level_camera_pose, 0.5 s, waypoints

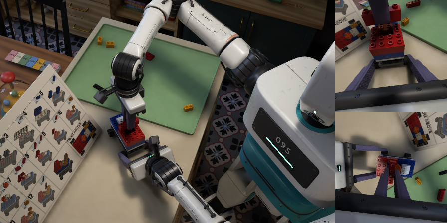R -66 975 658, 0 100 2, -49 -1 87, 15. L -48 1090 627, -39 64 66, 86 0 51, 89. Base. Camera 1110, 4 81 59, 100 -5 0
R484744415500600502451499587015 L488773407461564566586500551089 B500500500

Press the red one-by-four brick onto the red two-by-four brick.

R484745413500600501450499586000 L488773407461564566586500551080
